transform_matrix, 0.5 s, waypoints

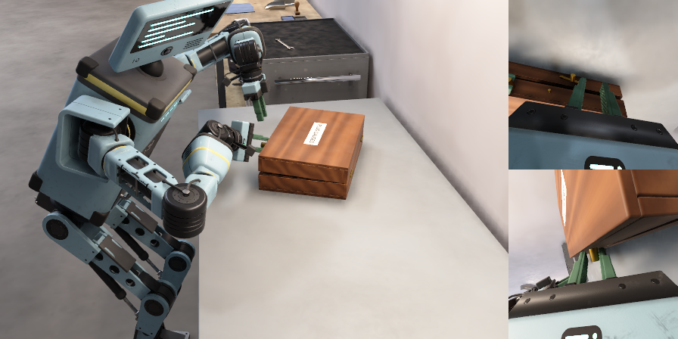R 447 28 94, 55 73 -41, -11 -43 -90, 22. L 412 205 112, 21 -3 -98, 10 100 -1, 28. Base. Camera 724 -1434 794, -18 87 -47, 98 19 -4
right matrix: 0.831 -0.110 0.545 0.447 -0.535 -0.428 0.729 0.028 0.153 -0.897 -0.414 0.094; gripper: 0.022
left matrix: -0.974 0.096 0.206 0.412 0.092 0.995 -0.029 0.205 -0.208 -0.009 -0.978 0.112; gripper: 0.028
base: 0.000 0.000 0.000

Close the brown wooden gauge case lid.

right matrix: 0.824 -0.074 0.562 0.446 -0.531 -0.448 0.719 0.028 0.198 -0.891 -0.409 0.082; gripper: 0.021
left matrix: -0.974 0.096 0.206 0.412 0.092 0.995 -0.029 0.205 -0.208 -0.010 -0.978 0.112
